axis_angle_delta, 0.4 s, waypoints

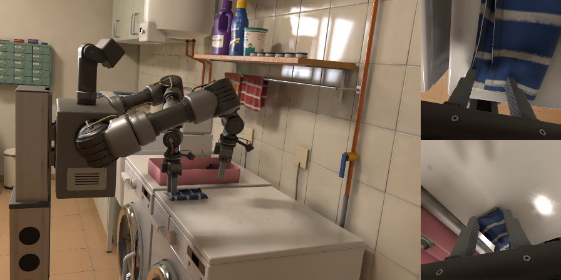R 555 -15 969, -2 23 -97, -40 -89 -20, 39. L 390 80 870, 3 -4 -100, 0 -100 5, 46. Base. Camera -55 -1429 1375, 36 92 -18, 93 -35 8

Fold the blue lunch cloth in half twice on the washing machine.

right position: 0.8 -2.9 1.2; rotation: 0.03 0.00 -1.00 6.2; gripper: 4.0
left position: 0.0 0.2 -0.2; rotation: 0.09 1.00 -0.02 1.2
base: 0.0 0.0 0.0
